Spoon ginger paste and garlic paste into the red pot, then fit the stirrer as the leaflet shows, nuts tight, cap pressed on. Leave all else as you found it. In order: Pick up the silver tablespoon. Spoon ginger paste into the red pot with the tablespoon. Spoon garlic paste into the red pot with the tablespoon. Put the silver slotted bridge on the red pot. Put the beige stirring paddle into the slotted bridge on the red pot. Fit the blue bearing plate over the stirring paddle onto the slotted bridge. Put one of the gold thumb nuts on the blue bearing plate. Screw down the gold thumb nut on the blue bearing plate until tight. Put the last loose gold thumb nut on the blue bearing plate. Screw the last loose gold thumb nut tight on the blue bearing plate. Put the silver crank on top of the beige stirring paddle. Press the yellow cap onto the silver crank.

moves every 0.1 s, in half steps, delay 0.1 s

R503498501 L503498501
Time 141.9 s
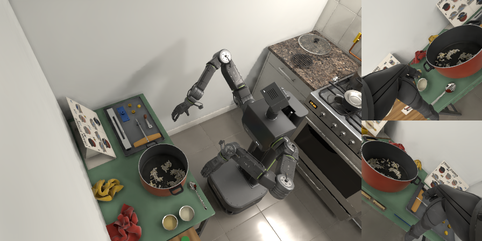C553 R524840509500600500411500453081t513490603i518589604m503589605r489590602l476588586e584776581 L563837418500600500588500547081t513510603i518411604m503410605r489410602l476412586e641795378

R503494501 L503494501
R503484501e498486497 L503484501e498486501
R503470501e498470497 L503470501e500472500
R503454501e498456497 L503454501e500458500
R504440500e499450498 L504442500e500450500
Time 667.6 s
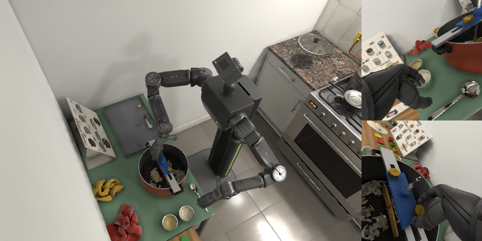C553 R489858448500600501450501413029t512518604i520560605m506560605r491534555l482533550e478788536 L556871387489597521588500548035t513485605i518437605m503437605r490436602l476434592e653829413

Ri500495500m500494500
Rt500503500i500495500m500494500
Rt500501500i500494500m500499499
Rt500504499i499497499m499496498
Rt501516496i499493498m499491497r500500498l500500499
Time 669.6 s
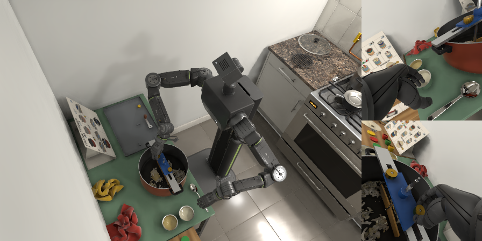C553 R489858447500600500443501418019t512522604i520554605m505555606r492535547l482535543e478789535 L557871387489597521588500548035t513485605i518437605m503437605r490436602l476434592e653829413

R500500504500526500500t503524491i498488496m499486494r500501499
R500500504500526500500t504527490i498487495m498484493
R500500504501526502500t505528489i498486495
R499500505501526502500
R498500508500526500500t508528489e505502481
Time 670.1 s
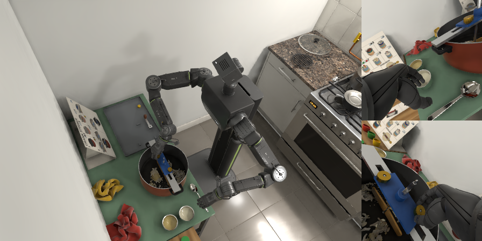C553 R489858447500600500429501430019t509523604i520553605m505555606r492536547l482535542e479791532 L557871387489597521588500548035t513485605i518437605m503437605r490436602l476434592e653829413

R500500507500528500500e505488476
R500500507500526500500e506478471
R499500505500518500500e505478476
R499498505500510500500e505488485
Rt511527489m500483492
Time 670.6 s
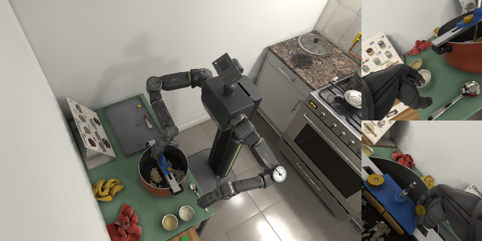C553 R489858447500600500418500442018t508523604i521552605m505555606r492536547l482535542e480789528 L557871387489597521588500548035t513485605i518437605m503437605r490436602l476434592e653830413

hold
hold
hold
Rt511528489
hold
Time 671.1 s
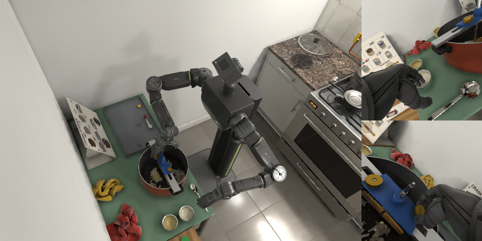C553 R489858447500600500418500443018t509523604i521553605m507555606r492536547l482535542e480788527 L556871387489597521588500548035t513485605i518437605m503437605r490436602l476434592e653829413

hold
Rt512528488
hold
hold
hold
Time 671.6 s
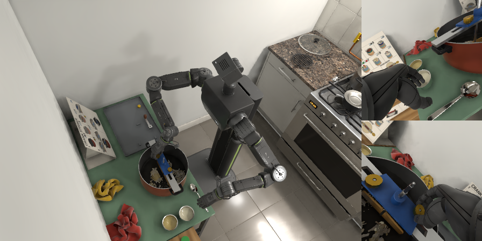C553 R489858447500600500418500443018t510523604i521553605m507555606r492536547l482535542e480788527 L556871387489597521588500548035t513485605i518437605m503437605r490436602l476434592e653829413

hold
Rt512528488
hold
hold
Rt507516495i498492497m498490496
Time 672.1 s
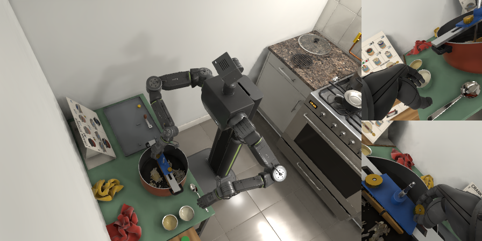C553 R489858448500600500418500443018t512523604i521553605m507555606r492536547l482535542e480788527 L556871387489597521588500548035t513485605i518437605m503437605r490436602l476434592e653829413

Rt500502500i500499500m500499500
Rt499499500i500501500m500501500
Rt500499500i500501500m501501500
Rt500498500i499502500m500501500
R502500503t501498500i500502500m500502500
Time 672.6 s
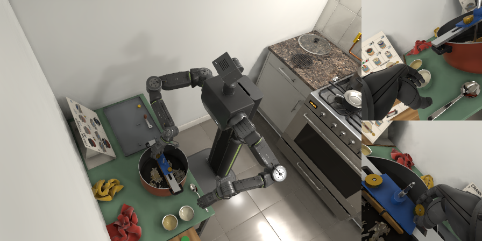C553 R489858448500600500418501443023t510521604i522555605m507557606r492536547l482535542e480788527 L556871387489597521588500548035t513485605i518437605m503437605r490436602l476434592e653829413

Rt501493500i500508500m500507499r500499502l500500501
Rt501489500i500515499m499512499r500498505l500498504
Rt501490500i499513499r500499504l500499503
Ri499507500l501499505
Rt501497500m499502500r500500502
